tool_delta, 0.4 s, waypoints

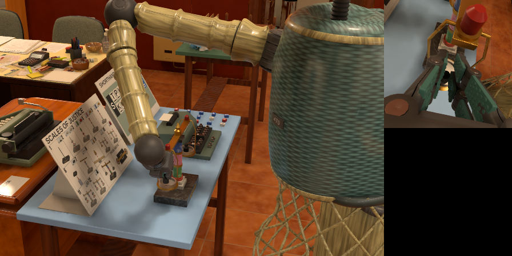R -63 829 1449, 17 68 72, 97 1 -24, 13. Base. Camera 997, 1 42 91, 100 -3 0

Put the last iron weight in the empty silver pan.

R502501521500500500495 B500500500
